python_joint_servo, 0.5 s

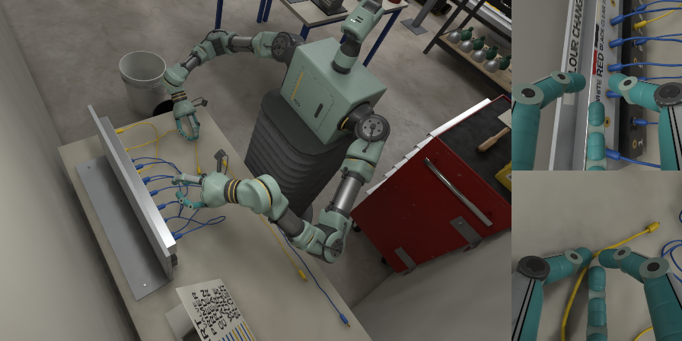R joints 21 61 -35 100 133 -79 4, 394 -250 22, 0 78 -63, 87 32 39, 9, tips 0 -14 147, 10 5 146, -11 6 146. L joints 60 32 -36 106 92 -82 93, 610 72 295, 53 -69 -50, -85 -42 -32, 27, tips 0 22 146, 19 -10 147, -18 -11 147. Torso joints 362. Base. Camera 786 430 1018, -44 -35 -83, -81 55 20
right.servo_j([0.362, 1.063, -0.613, 1.747, 2.328, -1.377, 0.075])
right.gripper.move(0.009)
right.move_thumb(0.000, -0.014, 0.147)
right.move_index(0.010, 0.005, 0.146)
right.move_middle(-0.011, 0.006, 0.146)
left.servo_j([1.047, 0.567, -0.636, 1.842, 1.612, -1.424, 1.621])
left.gripper.move(0.027)
left.move_thumb(0.000, 0.022, 0.146)
left.move_index(0.019, -0.010, 0.147)
left.move_middle(-0.018, -0.011, 0.147)
torso.move(0.362)
base.move(0.000, 0.000, 0.000)

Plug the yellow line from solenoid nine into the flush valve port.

right.gripper.move(0.027)
right.move_thumb(0.000, -0.021, 0.147)
right.move_index(0.019, 0.010, 0.147)
right.move_middle(-0.018, 0.011, 0.147)
left.move_thumb(0.000, 0.021, 0.146)
left.move_index(0.019, -0.010, 0.146)
